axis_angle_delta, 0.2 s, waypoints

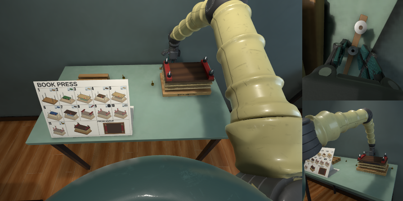R 938 -384 22, -1 0 -100, 98 -22 -1, 40. Head -14 52. Camera 124 -20 722, 60 -15 -78, -25 -97 0

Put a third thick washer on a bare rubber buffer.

position: 0.0 0.1 0.1; rotation: -0.21 -0.98 0.01 0.5; gripper: 3.5
